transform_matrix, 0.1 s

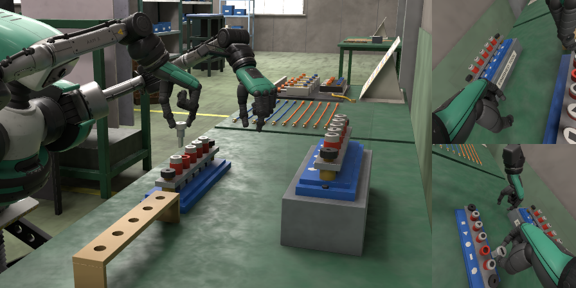R 541 12 167, -1 -1 -100, 78 62 -2, 11, tips 15 29 124, 16 64 125, 7 45 63, -10 42 56, -22 42 51. L 665 169 135, -1 -1 -100, -76 65 0, 22, tips 15 -21 124, 15 -73 125, 7 -44 74, -10 -40 66, -21 -39 60. Base. Camera 913 -1015 410, -26 93 -26, 96 28 0
right matrix: -0.621 0.784 -0.010 0.541 0.784 0.620 -0.013 0.012 -0.004 -0.015 -1.000 0.167; gripper: 0.011; thumb: 0.015 0.029 0.124; index: 0.016 0.064 0.125; middle: 0.007 0.045 0.063; ring: -0.010 0.042 0.056; little: -0.022 0.042 0.051
left matrix: -0.647 -0.762 -0.006 0.665 -0.762 0.647 -0.005 0.169 0.008 0.001 -1.000 0.135; gripper: 0.022; thumb: 0.015 -0.021 0.124; index: 0.015 -0.073 0.125; middle: 0.007 -0.044 0.074; ring: -0.010 -0.040 0.066; little: -0.021 -0.039 0.060
base: 0.000 0.000 0.000

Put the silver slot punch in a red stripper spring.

right matrix: -0.620 0.785 -0.007 0.540 0.785 0.620 -0.008 0.030 -0.002 -0.011 -1.000 0.154; gripper: 0.000; thumb: 0.016 0.045 0.119; index: 0.018 0.048 0.120; middle: 0.007 0.044 0.063; ring: -0.010 0.041 0.057; little: -0.021 0.042 0.051
left matrix: -0.647 -0.762 -0.006 0.665 -0.762 0.647 -0.006 0.169 0.008 0.001 -1.000 0.136; index: 0.015 -0.072 0.125
